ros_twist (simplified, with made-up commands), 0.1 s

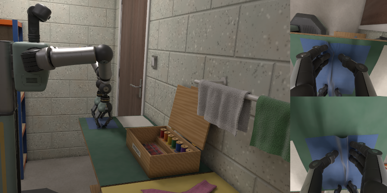R 464 -82 19, 0 1 -100, -100 -2 0, 28, tips 0 -9 145, 23 37 147, 0 36 147, -23 35 146. L 463 86 19, -1 0 -100, 100 3 -1, 19, tips 0 7 144, 23 -36 148, 0 -30 146, -23 -36 148. Base. Camera 195 -1622 527, 32 93 -20, 95 -32 6

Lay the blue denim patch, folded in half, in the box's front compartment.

right_twist: {linear: {x: 0.000, y: 0.000, z: 0.000}, angular: {x: 0.00, y: 0.00, z: 0.00}}
right_gripper: {position: 0.027}
right_thumb: {thumb_x: 0.000, thumb_y: 0.000, thumb_z: 0.000}
right_index: {index_x: 0.000, index_y: 0.000, index_z: 0.000}
right_middle: {middle_x: 0.000, middle_y: 0.000, middle_z: 0.000}
right_ring: {ring_x: 0.000, ring_y: 0.000, ring_z: 0.000}
left_twist: {linear: {x: 0.000, y: 0.000, z: 0.000}, angular: {x: 0.00, y: 0.00, z: 0.00}}
left_gripper: {position: 0.011}
left_thumb: {thumb_x: 0.000, thumb_y: 0.000, thumb_z: 0.000}
left_index: {index_x: 0.000, index_y: 0.000, index_z: 0.000}
left_middle: {middle_x: 0.000, middle_y: 0.034, middle_z: -0.008}
left_ring: {ring_x: 0.000, ring_y: 0.000, ring_z: 0.000}
cmd_vel: {linear: {x: 0.000, y: 0.000}, angular: {z: 0.00}}
